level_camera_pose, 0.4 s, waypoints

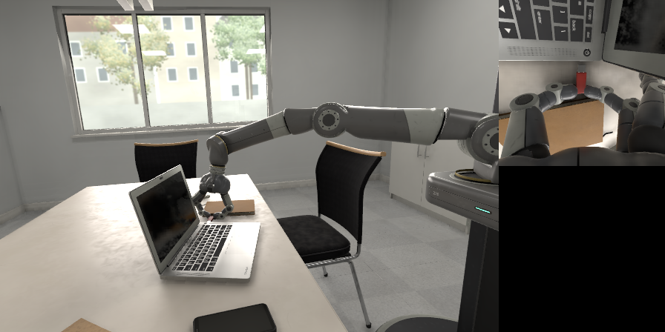R -164 390 957, -19 98 -4, -97 -18 13, 10, tips 0 -19 158, 30 106 171, 0 14 160, -30 106 170. Camera 1120, -1 20 98, 100 5 0
R459597489481598496403482513010t500500500i500500500m500500500r500500500

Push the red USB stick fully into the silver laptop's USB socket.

R459598487481598495403482513000t500502499i500501500m500496498
